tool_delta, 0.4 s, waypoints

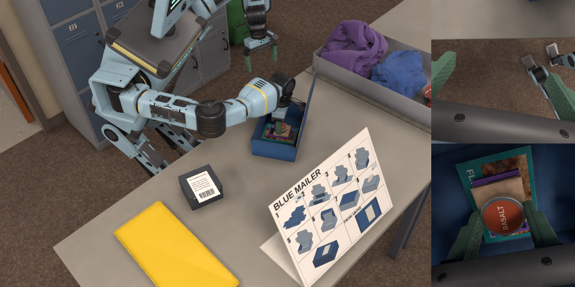R 144 1135 1174, -1 100 1, -33 1 -94, 50. L 92 1016 1424, 7 99 -12, -88 0 -48, 110. Base. Camera 1188, -7 72 70, 100 9 0

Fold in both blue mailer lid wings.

R500500500500500500511 L500500500 B500500500
